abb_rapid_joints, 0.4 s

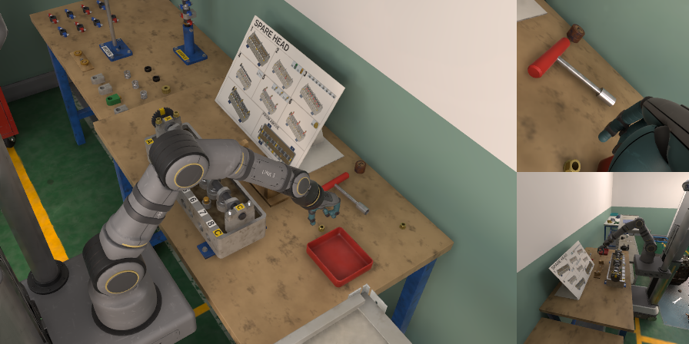R joints 7 29 3 104 -26 11 29, 572 -38 46, 0 -1 -100, 98 -18 0, 30, tips 12 10 104, 12 68 106, 5 37 62. Torso joints 486. Base. Camera -59 -666 1101, 39 58 -72, 83 -55 2
MoveAbsJ [6.5,28.8,2.6,104.1,-25.7,11.1,29.2], vmax, fine, tool0;
g_MoveTo 29.6;
Set_thumb [12.4,10.1,104.4];
Set_index [12.3,68.2,105.6];
Set_middle [5.4,36.5,62.0];
Set_torso [485.7];
Set_base [0.0,0.0,0.0];

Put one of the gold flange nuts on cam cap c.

MoveAbsJ [5.6,30.0,1.4,104.1,-26.1,9.8,29.8], vmax, fine, tool0;
g_MoveTo 26.6;
Set_thumb [12.4,14.1,104.4];
Set_index [12.3,65.2,105.7];
Set_middle [5.4,36.5,62.1];
Set_base [0.0,-0.1,0.0];
